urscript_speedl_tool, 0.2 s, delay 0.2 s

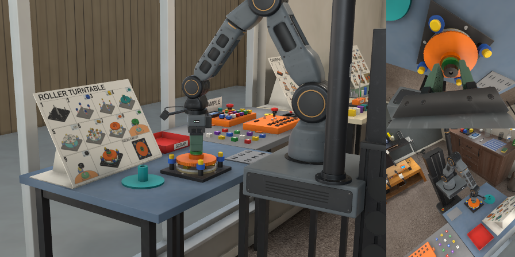R 10 408 1611, 0 100 0, -3 0 100, 36. Base. Camera 496, 0 22 98, 100 0 0

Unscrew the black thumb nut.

speedl(in_tool([0.001, 0.002, 0.000, 0.00, 0.00, 2.17]), a=5)
rq_move(157)
set_base([0.000, 0.000, 0.00])
